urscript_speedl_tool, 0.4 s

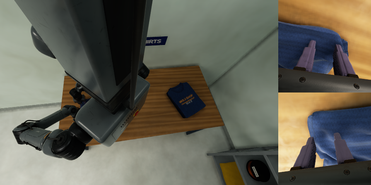R -453 1223 473, -1 100 -1, 97 1 25, 39. L -398 1231 300, 1 100 0, -97 1 -25, 38. Base. Camera 1271, 7 89 44, 100 -8 0

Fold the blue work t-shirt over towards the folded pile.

speedl(in_tool([-0.001, 0.000, 0.041, 0.00, 0.00, 0.00]), a=5) # right
rq_move(149) # right
speedl(in_tool([-0.001, 0.000, 0.034, 0.00, 0.00, 0.00]), a=5) # left
rq_move(152) # left
set_base([0.000, 0.000, 0.000])
